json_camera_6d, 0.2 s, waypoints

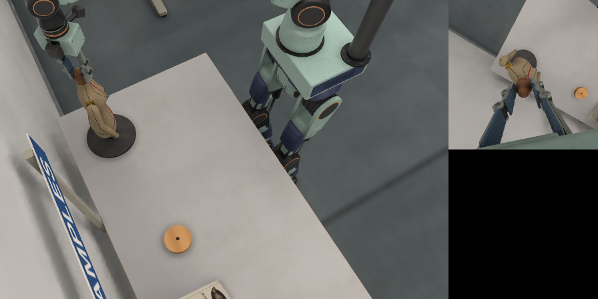R -409 -215 1148, -1 43 91, 97 22 -9, 36. Base. Camera 1344, 1 -42 -91
{"arm": {"position": [-0.409, -0.215, 1.148], "rotation": [0.234, -0.879, 0.416, 0.972, 0.217, -0.088], "gripper": 0.036}, "base": [0.000, 0.000, 0.000]}

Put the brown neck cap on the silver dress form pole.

{"arm": {"position": [-0.409, -0.214, 1.150], "rotation": [0.509, -0.776, 0.372, 0.860, 0.466, -0.206], "gripper": 0.024}, "base": [0.000, 0.000, 0.000]}
